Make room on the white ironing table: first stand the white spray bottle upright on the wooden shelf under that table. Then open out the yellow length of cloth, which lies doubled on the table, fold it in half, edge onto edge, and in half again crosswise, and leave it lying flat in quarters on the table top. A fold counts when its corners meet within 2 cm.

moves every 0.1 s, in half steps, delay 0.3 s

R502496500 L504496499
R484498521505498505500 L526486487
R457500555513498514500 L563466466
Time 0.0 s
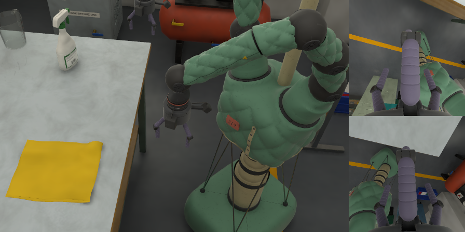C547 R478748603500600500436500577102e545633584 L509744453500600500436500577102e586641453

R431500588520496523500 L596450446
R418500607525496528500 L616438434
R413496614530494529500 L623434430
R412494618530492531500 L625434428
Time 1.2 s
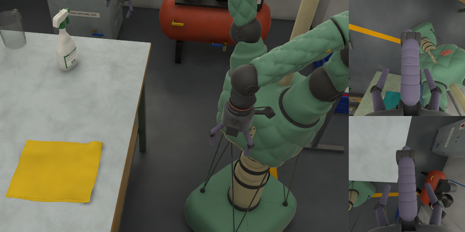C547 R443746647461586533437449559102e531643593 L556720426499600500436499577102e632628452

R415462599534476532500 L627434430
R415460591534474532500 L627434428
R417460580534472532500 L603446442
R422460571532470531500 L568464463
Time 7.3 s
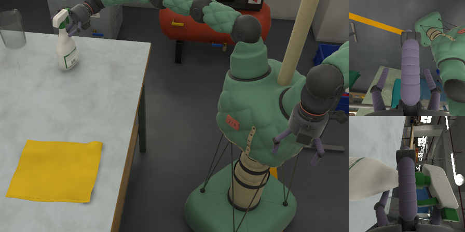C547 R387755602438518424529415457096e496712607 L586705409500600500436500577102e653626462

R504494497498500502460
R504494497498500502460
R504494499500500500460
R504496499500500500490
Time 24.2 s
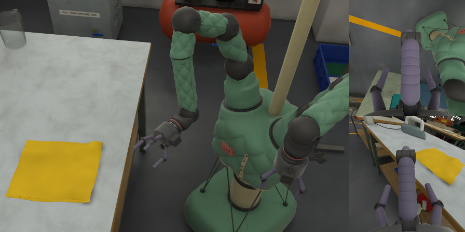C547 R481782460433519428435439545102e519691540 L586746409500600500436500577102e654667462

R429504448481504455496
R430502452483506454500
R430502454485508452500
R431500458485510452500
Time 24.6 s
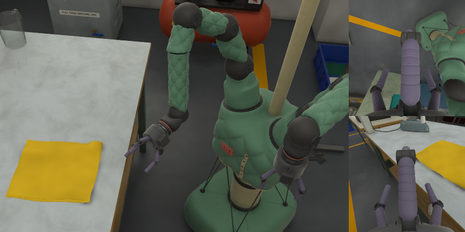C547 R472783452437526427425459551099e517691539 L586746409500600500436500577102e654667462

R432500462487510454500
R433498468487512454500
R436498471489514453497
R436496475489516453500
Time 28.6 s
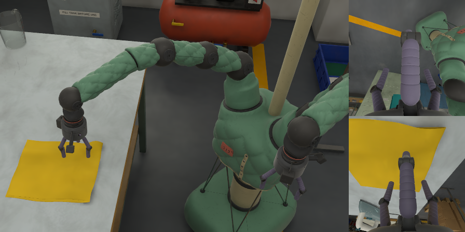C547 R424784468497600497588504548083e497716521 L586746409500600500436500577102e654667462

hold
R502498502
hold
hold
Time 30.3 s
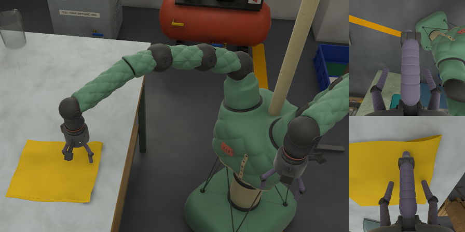C547 R425799470501600500591499542083e494722521 L586746409500600500436500577102e654667462

hold
hold
R502502502
hold
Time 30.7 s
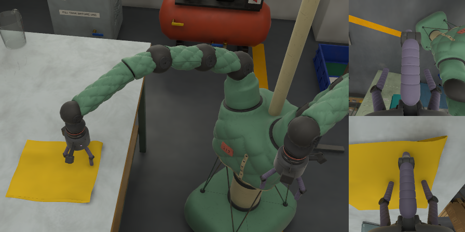C547 R425801470500600500591500541083e494722521 L586746409500600500436500577102e654667462

hold
R501504516500484500500
R500504533500470500500
R499504549500456498500
R498504555500450498500
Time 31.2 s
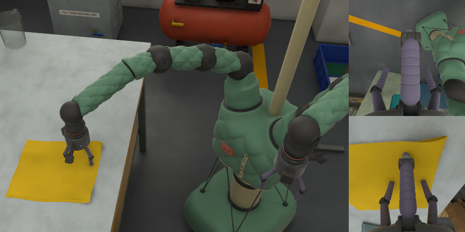C547 R425801471500600501591500542081e494722521 L586746409500600500436500577102e654667462

R498504557500446498500
R498504557500446500500
R500504557500446500500
R501504559500446498500
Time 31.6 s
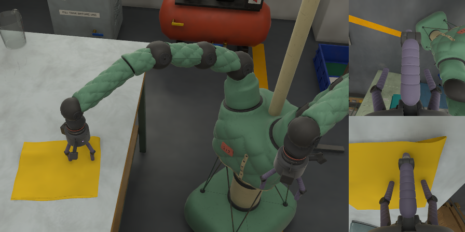C547 R424801478500600500578500563080e494718526 L586746409500600500436500577102e654667462

R499504559500446498500
R498504557500446498500
R498504557500446500500
R498504557500446500500
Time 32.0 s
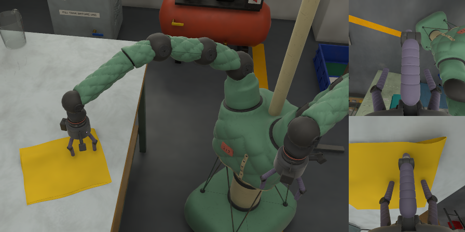C547 R424801486500600500557500582080e494714532 L586746409500600500436500577102e654667462

R500504557502446500500
R499504559502446500500
R498504557502446500500
R498504557500446498500
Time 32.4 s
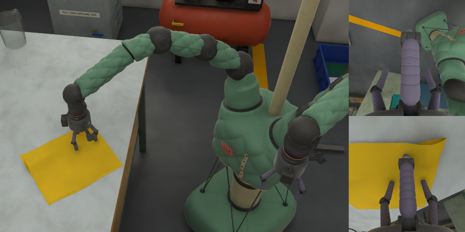C547 R423801494500600500531500595080e494712537 L586746409500600500436500577102e654667462

R500504557500446498500
R500504557500446498500
R500504557502446500500
R498504557502446500500
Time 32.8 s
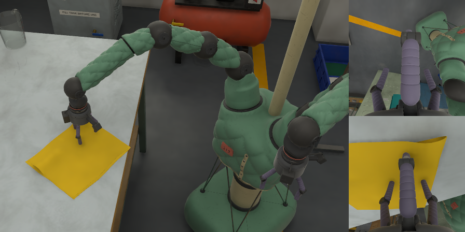C547 R422801501500600500507500600080e495709542 L586746409500600500436500577102e654667462

R498504557502446500500
R500504555500450498500
R502504542500462498500
R502498524
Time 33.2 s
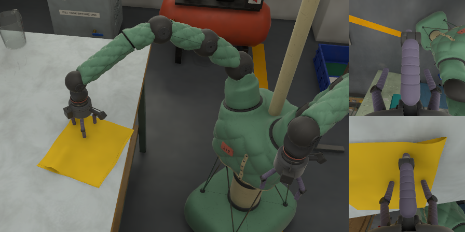C547 R421801510499600500479500598080e495708547 L586746409500600500436500577102e654667462

R505466505502492500500
R507434484502502500497
R512428445500514500500
R517442405500524500500
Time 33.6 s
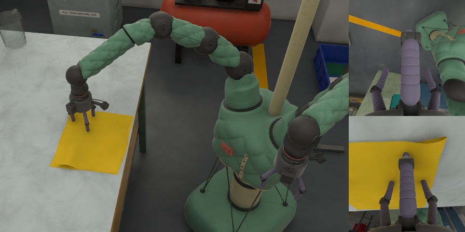C547 R421800515500600500460500592080e495706549 L586746409500600500436500577102e654667462

R523466374500532500500
R523478360500534500496
R526482355500536500500
R526484355500536500500
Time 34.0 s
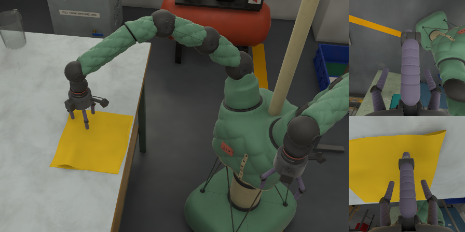C547 R423792507500600500467500594077e497704544 L586746409500600500436500577102e654667462

R526484355500538500500
R526484353500536500496
R526484353498536500500
R525486361498534500500
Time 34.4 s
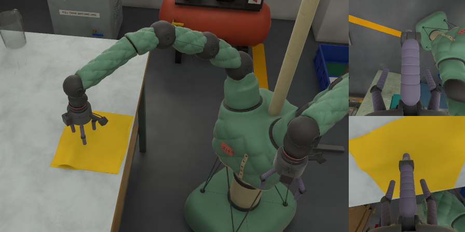C547 R426789484500600501486499599075e497709530 L586746409500600500436500577102e654667462

R520490399498526500500
hold
hold
hold
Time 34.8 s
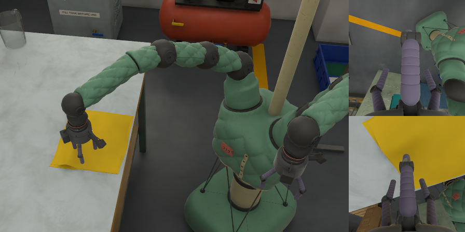C547 R430787460500600501507499600071e498719515 L586746408500600500436500577102e654667462

hold
hold
R495540495
R490576490500502500500
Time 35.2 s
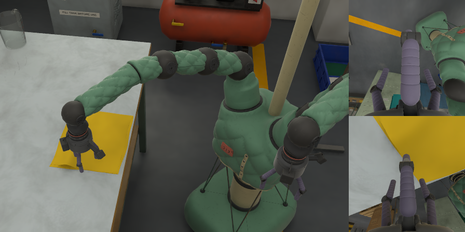C547 R431787457500600500510500599071e499721512 L586746409500600500436500577102e654667462

R490590490
R493572493500502500487
R498538500
R501514508500500502473
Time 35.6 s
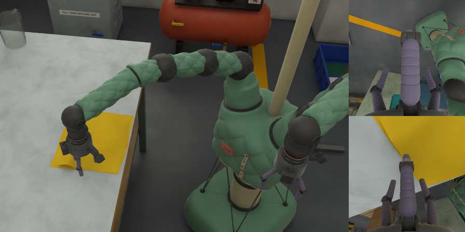C547 R430797455501600501511499599071e497727510 L586746408500600500436500577102e654667462

R504500511
R503500514500500500460
R503500514
R503504514500500500465
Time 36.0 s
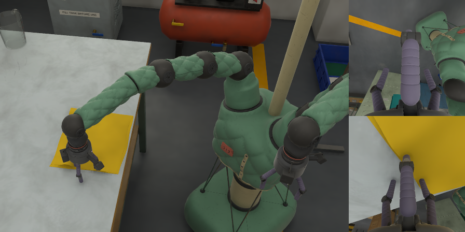C547 R429800456500600501511499599066e497728511 L586746409500600500436500577102e654667462

R504506511
R504506511500500500489
R505506513
R503506514
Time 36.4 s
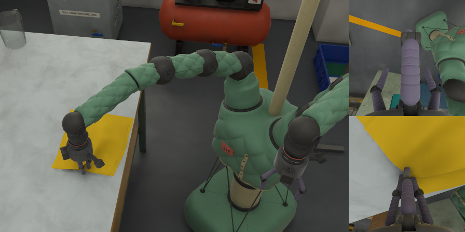C547 R429799457500600501511499599017e497726512 L586746409500600500436500577102e654667462

R502506512500500500497
hold
hold
R503506506500500498500
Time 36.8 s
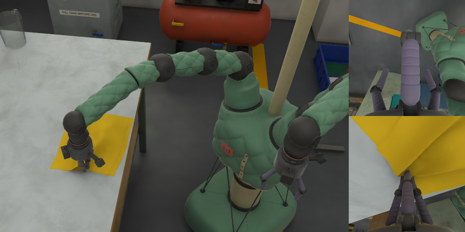C547 R429799459499600501511499599006e497725513 L586746409500600500436500577102e654667462

hold
hold
hold
hold
hold
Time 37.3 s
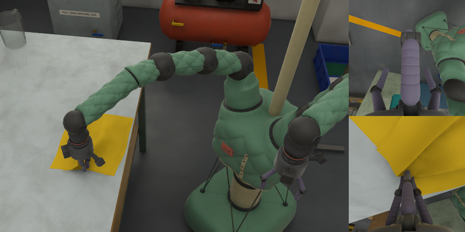C547 R429799459500600500511500599006e497724514 L586746409500600500436500577102e654667462

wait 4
R503466508486500501500
R504426511470500503500
R504390520456500506500
R505372526449500507500
R508376533448500506500
R507380539448500506500
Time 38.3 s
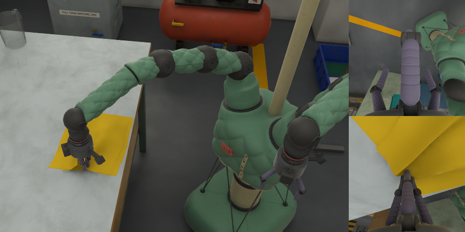C547 R429792460498599489511511599006e498715521 L586746409500600500436500577102e654667462

R506384546448500504500
R506386554448500506500
R507392562448500506500
R509394570448500506500
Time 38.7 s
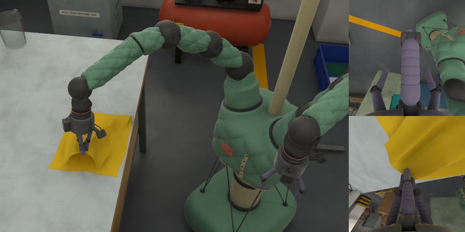C547 R430774465495593462510538592006e503698538 L586746409500600500436500577102e654667462

R510400577448500506500
R511406581448498506500
R512414587446498506500
R511418592446498506500
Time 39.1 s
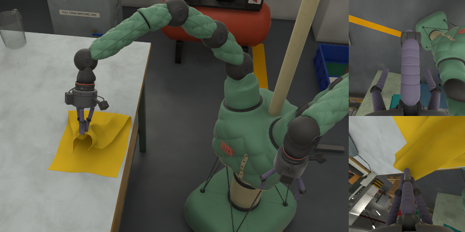C547 R431758475493579439509562578006e511688554 L586746409500600500436500577102e654667462

R512426597448500506500
R513432603448500506500
R514438607448500506500
R514446609448500506500
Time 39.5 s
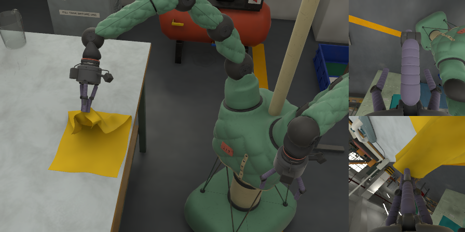C547 R433747487491561421506579561006e517684566 L586746409500600500436500577102e654667462

R514454611448500506500
R515462615449500507505
R514472617447500508500
R514480619449498507500
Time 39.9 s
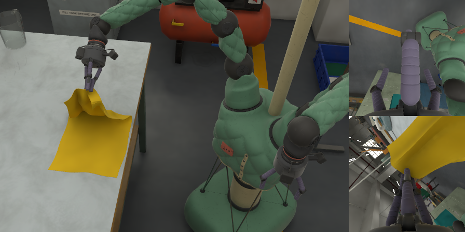C547 R435738504490537408505593537006e521683575 L586746409500600500436500577102e654667462

R516488619458498506500
R516496619470498503500
R518504619
R518512619
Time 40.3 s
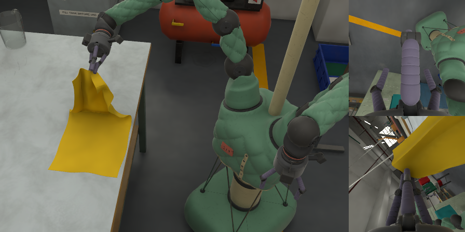C547 R436734524489508401501600508006e520687582 L586746409500600500436500577102e654667462

R517522617
R517530615
R516538611
R516546609
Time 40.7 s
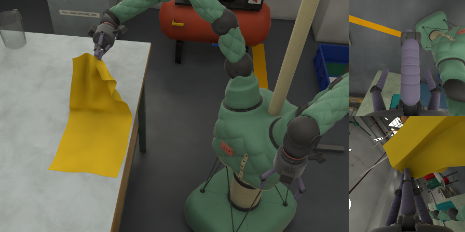C547 R438735543489500401500600500006e519690588 L586746409500600500436500577102e654667462

R515554605
R515560601
R514568597
R515574591
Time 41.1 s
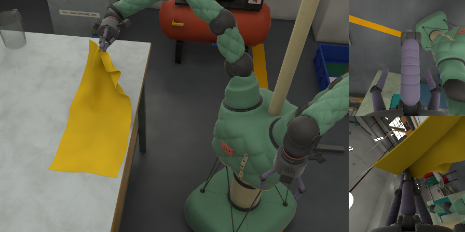C547 R440740559489500401500600500006e517696594 L586746409500600500436500577102e653667462

R514580585
R513586581
R511590573
R511596569
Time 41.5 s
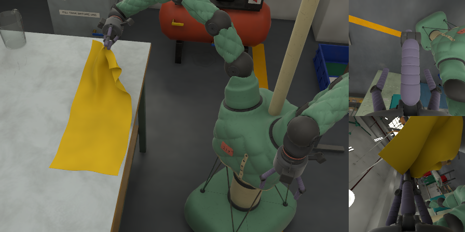C547 R442751574489500401500600500006e513705602 L586746409500600500436500577102e653667462

R509600561
R510604553
R508608545
R507604539
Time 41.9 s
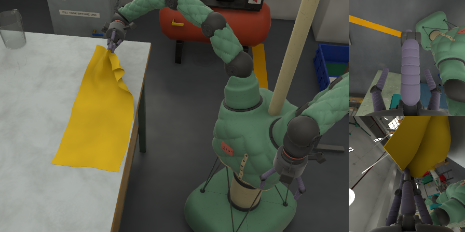C547 R443766585490500401500600500006e510717608 L586746409500600500436500577102e653667462

R507576539
R507544539
R507514529
hold
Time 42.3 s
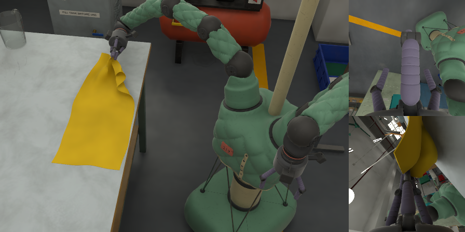C547 R444783593490500401500600500006e507731613 L586746409500600500436500577102e653667462

hold
hold
hold
hold
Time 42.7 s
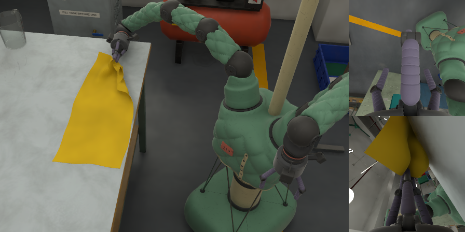C547 R444787597489500401500600500006e507734615 L586746409500600500436500577102e653667462

hold
hold
hold
hold
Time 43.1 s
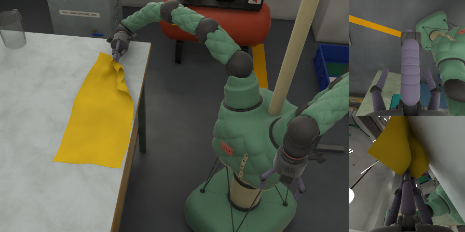C547 R444787597489500401500600500006e507734615 L586746409500600500436500577102e653667462

hold
hold
R502494500500500500540
R502494500500500500540
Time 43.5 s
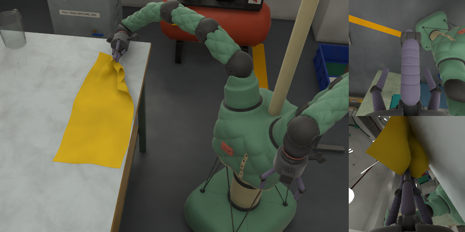C547 R444787597489500401500600500006e507734615 L586746409500600500436500577102e653667462

R502494500500500500540
R504496499500500500540
R504496499500500500540
R504496499500500500540
R502496500500500500530
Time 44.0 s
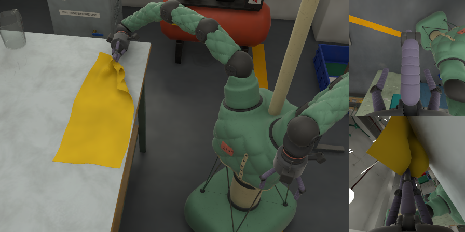C547 R444787597489500401500600500023e507734615 L586746409500600500436500577102e653667462

hold
hold
hold
hold
